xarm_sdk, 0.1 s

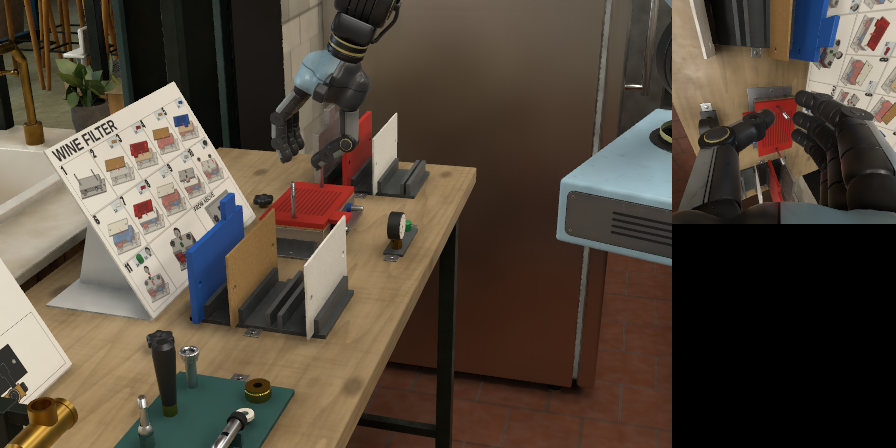R 672 76 208, 37 11 -92, 87 29 39, 23, tips 0 -24 176, 30 22 178, 0 22 178, -30 22 178. Camera -209 1205 684, 54 -74 -39, -81 -58 -2
arm.set_servo_cartesian([672.0, 76.5, 208.2, 157.1, 0.6, 108.2])
arm.set_gripper_position(128)
arm.move_thumb(0.0, -24.3, 175.6)
arm.move_index(30.3, 22.2, 178.3)
arm.move_middle(0.0, 21.9, 178.0)
arm.move_ring(-30.3, 22.5, 178.3)

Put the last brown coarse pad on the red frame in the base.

arm.set_servo_cartesian([671.8, 113.1, 213.8, 161.5, 0.3, 108.2])
arm.move_thumb(0.0, -24.3, 175.7)
arm.move_index(30.3, 22.4, 178.3)
arm.move_middle(0.0, 22.4, 178.0)
arm.move_ring(-30.3, 22.7, 178.1)
